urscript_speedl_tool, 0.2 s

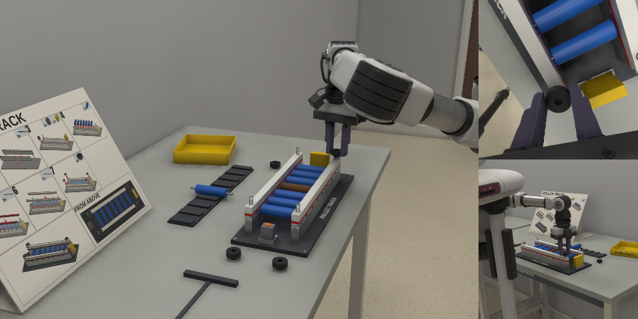R 230 444 1301, 0 100 0, -82 0 58, 27. Base. Camera 1354, 0 34 94, 100 1 0

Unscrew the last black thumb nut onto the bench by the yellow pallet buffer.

speedl(in_tool([-0.002, 0.002, -0.050, -0.01, -0.01, -0.03]), a=5)
rq_move(255)
set_base([0.000, 0.000, 0.00])
